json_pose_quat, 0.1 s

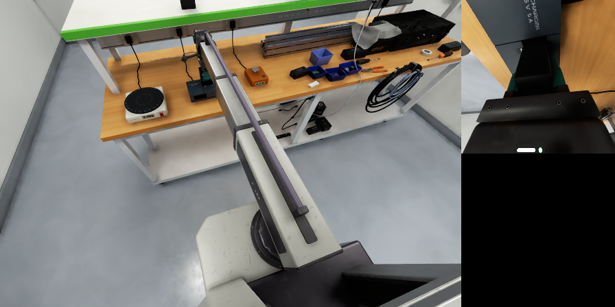R 900 13 906, 0 0 -100, 100 1 0, 38. Base. Camera 22 149 1486, 51 -16 -84, -30 -95 0
{"arm": {"position": [0.900, 0.013, 0.906], "rotation": [0.001, -0.705, -0.709, 0.000], "gripper": 0.038}, "base": [0.000, 0.000, 0.000]}

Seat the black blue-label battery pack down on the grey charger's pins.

{"arm": {"position": [0.900, 0.013, 0.901], "gripper": 0.000}}
